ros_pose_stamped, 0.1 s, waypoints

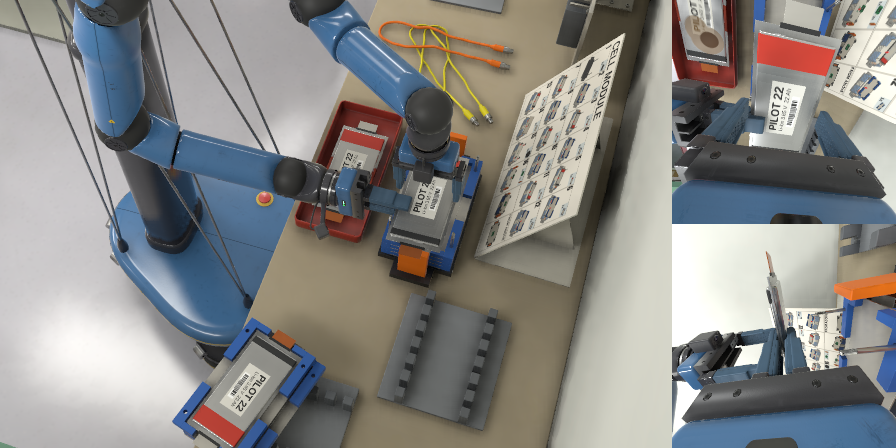R 535 -180 182, 100 -1 6, 6 0 -100, 11. L 570 -146 217, 7 0 -100, 100 -1 7, 94. Base. Camera 704 -1035 1677, -16 46 -87, 95 31 -2
right_pose: {position: {x: 0.5346, y: -0.1797, z: 0.1815}, orientation: {x: -0.480, y: 0.487, z: -0.519, w: 0.512}}
right_gripper: {position: 0.0106}
left_pose: {position: {x: 0.5700, y: -0.1465, z: 0.2168}, orientation: {x: 0.711, y: 0.702, z: 0.026, w: 0.024}}
left_gripper: {position: 0.0940}
base: {forward: 0.0000, left: 0.0000, turn_left: 0.000}

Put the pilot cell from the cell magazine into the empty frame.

right_pose: {position: {x: 0.5343, y: -0.1792, z: 0.1828}, orientation: {x: -0.478, y: 0.486, z: -0.520, w: 0.515}}
right_gripper: {position: 0.0000}
left_pose: {position: {x: 0.5705, y: -0.1444, z: 0.2034}, orientation: {x: 0.711, y: 0.702, z: 0.027, w: 0.025}}
base: {forward: -0.0002, left: -0.0004, turn_left: -0.001}
